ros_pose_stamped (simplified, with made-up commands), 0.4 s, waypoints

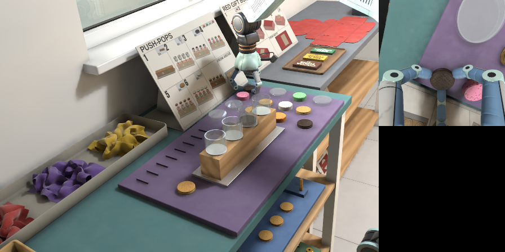R 582 -220 15, 0 0 -100, 0 100 0, 41, tips 0 -29 133, 26 15 133, -24 13 133. Base. Camera -99 985 651, 55 -68 -48, -81 -58 -10
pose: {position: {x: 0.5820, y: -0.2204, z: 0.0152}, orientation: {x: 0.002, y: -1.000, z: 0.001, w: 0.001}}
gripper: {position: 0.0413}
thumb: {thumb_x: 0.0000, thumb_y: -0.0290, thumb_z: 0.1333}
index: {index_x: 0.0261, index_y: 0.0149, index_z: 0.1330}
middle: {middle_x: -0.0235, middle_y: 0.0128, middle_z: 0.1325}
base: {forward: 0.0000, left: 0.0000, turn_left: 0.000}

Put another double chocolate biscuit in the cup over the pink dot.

pose: {position: {x: 0.5774, y: -0.2148, z: 0.0299}, orientation: {x: 0.002, y: -1.000, z: 0.000, w: 0.000}}
gripper: {position: 0.0245}
thumb: {thumb_x: 0.0000, thumb_y: -0.0248, thumb_z: 0.1324}
index: {index_x: 0.0171, index_y: 0.0099, index_z: 0.1292}
middle: {middle_x: -0.0125, middle_y: 0.0076, middle_z: 0.1273}
